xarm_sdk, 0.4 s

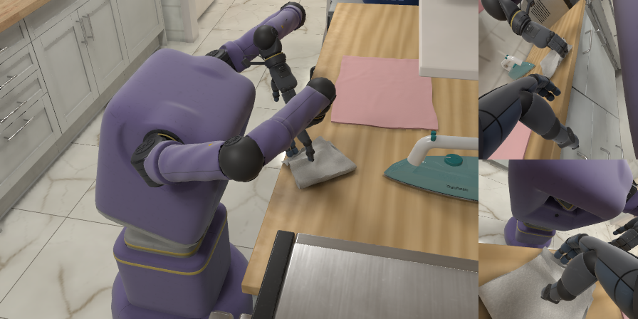R 478 -93 933, 22 -16 -96, -78 57 -27, 55, tips 16 4 106, 26 75 107, 7 75 107. L 390 119 947, 7 8 -99, -69 72 1, 75, tips 17 5 106, 26 -85 107, 7 -85 107. Camera 656 -1144 1730, -25 76 -61, 96 27 -6
right.set_servo_cartesian([477.9, -92.6, 932.8, -164.1, 0.0, -126.2])
right.set_gripper_position(564)
right.move_thumb(16.3, 4.5, 106.0)
right.move_index(26.3, 74.9, 107.0)
right.move_middle(7.2, 74.9, 107.0)
left.set_servo_cartesian([390.2, 118.9, 947.3, 179.3, 6.2, -136.5])
left.set_gripper_position(769)
left.move_thumb(16.5, 5.1, 105.7)
left.move_index(26.3, -85.2, 106.5)
left.move_middle(7.2, -85.2, 106.5)

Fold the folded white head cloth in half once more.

right.set_servo_cartesian([478.3, -92.3, 929.0, -164.0, 0.0, -126.2])
right.set_gripper_position(574)
right.move_index(26.3, 75.9, 106.0)
right.move_middle(7.2, 75.9, 106.0)
left.set_gripper_position(777)
left.move_thumb(16.5, 5.5, 105.6)
left.move_index(26.3, -85.6, 107.1)
left.move_middle(7.2, -85.8, 106.8)
